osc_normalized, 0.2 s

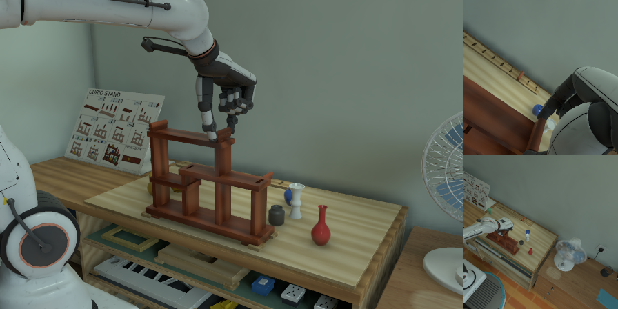R 489 -90 265, 8 -1 -100, 100 0 8, 33, tips 21 29 176, 21 103 178, 9 64 89, -15 61 79, -31 59 72. Base. Camera -297 -606 475, 82 51 -28, 53 -85 0

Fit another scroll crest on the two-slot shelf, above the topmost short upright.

[-0.004, -0.002, -0.012, 0.000, 0.000, 0.000, 0.73, 0.000, 0.000, 0.000, 0.000, 0.000, 0.000, 0.000, 0.000, 0.000, 0.000, 0.000, 0.000, 0.000, 0.000, 0.000, 0.000, 0.000, 0.000]
